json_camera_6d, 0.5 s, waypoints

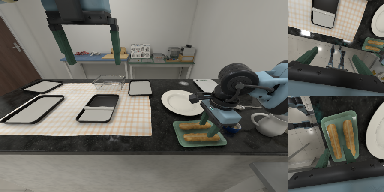R 244 125 375, 0 82 57, -4 -57 82, 44. L -129 -95 250, 0 82 57, 100 0 0, 110. Base. Head 0 35. Camera 392, 0 -82 -57
{"right": {"position": [0.244, 0.125, 0.375], "rotation": [-0.999, 0.025, -0.030, -0.039, -0.572, 0.819], "gripper": 0.044}, "left": {"position": [-0.129, -0.095, 0.250], "rotation": [-0.001, -0.573, 0.820, 1.000, -0.001, 0.001], "gripper": 0.110}, "base": [0.000, 0.000, 0.000], "head": [0.002, 0.612]}

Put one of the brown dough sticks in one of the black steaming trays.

{"right": {"position": [0.244, 0.165, 0.402], "rotation": [-1.000, 0.003, -0.013, -0.012, -0.579, 0.815], "gripper": 0.044}, "left": {"position": [-0.129, -0.095, 0.250], "rotation": [-0.001, -0.573, 0.820, 1.000, -0.001, 0.001], "gripper": 0.110}, "base": [0.000, 0.000, 0.000], "head": [0.002, 0.612]}
